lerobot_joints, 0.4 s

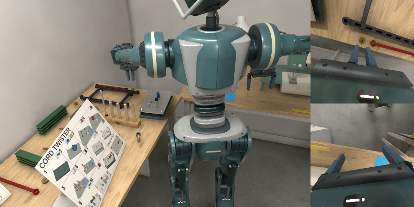R joints 67 88 -94 135 -110 72 -130, 273 -332 149, 0 0 -100, 0 100 0, 110. L joints 69 34 -80 39 80 -76 -15, 592 382 95, -1 0 -100, 34 94 0, 20. Torso joints 485. Base. Camera -903 210 869, 84 2 -55, -3 -100 -7
{"right_j1.pos": 66.6, "right_j2.pos": 88.0, "right_j3.pos": -93.5, "right_j4.pos": 135.0, "right_j5.pos": -110.4, "right_j6.pos": 71.9, "right_j7.pos": -129.6, "right_grip.pos": 100, "left_j1.pos": 69.3, "left_j2.pos": 34.0, "left_j3.pos": -79.6, "left_j4.pos": 39.1, "left_j5.pos": 80.3, "left_j6.pos": -76.2, "left_j7.pos": -15.0, "left_grip.pos": 18, "t1.pos": 485.2, "forward.pos": 0.0, "left.pos": 0.0, "turn_left.pos": 0.0}

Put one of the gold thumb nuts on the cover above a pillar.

{"right_j1.pos": 66.6, "right_j2.pos": 88.0, "right_j3.pos": -93.5, "right_j4.pos": 135.0, "right_j5.pos": -110.3, "right_j6.pos": 71.9, "right_j7.pos": -129.6, "right_grip.pos": 100, "left_j1.pos": 68.5, "left_j2.pos": 33.0, "left_j3.pos": -79.5, "left_j4.pos": 37.5, "left_j5.pos": 79.8, "left_j6.pos": -74.9, "left_j7.pos": -15.1, "left_grip.pos": 18, "t1.pos": 485.2, "forward.pos": -0.2, "left.pos": 0.1, "turn_left.pos": 0.0}
